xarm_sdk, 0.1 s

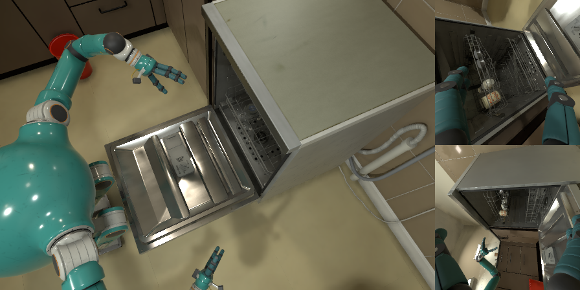R 538 -391 418, 81 56 18, 14 11 -98, 126, tips 0 -102 126, 12 102 129, -12 101 130. L 607 197 686, 58 -56 -59, -43 41 -81, 126, tips 0 75 146, 12 -74 147, -12 -74 147. Camera 489 -422 1540, 18 35 -92, 91 -42 2
right.set_servo_cartesian([538.3, -391.0, 418.3, -79.8, 0.4, -55.0])
right.set_gripper_position(850)
right.move_thumb(0.0, -101.8, 125.6)
right.move_index(11.5, 102.2, 128.6)
right.move_middle(-11.5, 100.6, 129.7)
left.set_servo_cartesian([607.5, 196.8, 685.6, -126.4, 0.0, -134.1])
left.set_gripper_position(850)
left.move_thumb(0.0, 74.9, 145.8)
left.move_index(11.5, -73.7, 146.6)
left.move_middle(-11.5, -73.9, 146.7)

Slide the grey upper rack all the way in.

right.set_servo_cartesian([538.4, -390.9, 418.2, -79.8, 0.4, -55.1])
right.move_thumb(0.0, -101.9, 125.5)
right.move_index(11.5, 102.5, 128.4)
right.move_middle(-11.5, 101.5, 129.0)
left.set_servo_cartesian([600.5, 199.4, 690.3, -125.5, -0.3, -137.0])
left.move_thumb(0.0, 74.8, 145.8)
left.move_index(11.5, -74.0, 146.3)
left.move_middle(-11.5, -73.6, 146.2)
